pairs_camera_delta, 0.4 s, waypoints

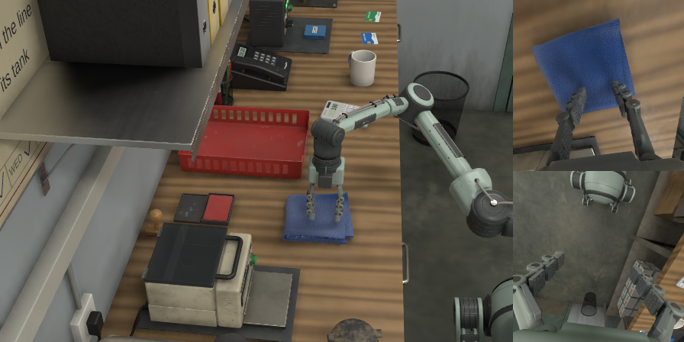R 791 -249 1938, 3 79 61, -99 -6 13, 116. L 171 105 1824, 3 79 61, 99 6 -13, 50. Camera 1256, -3 -79 -61

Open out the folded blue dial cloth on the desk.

R: position x=+0 y=+0 z=+0 | L: position x=+4 y=+17 z=+7 rotation rx=-0.1 ry=+0.0 rz=+0.1 grip=+1
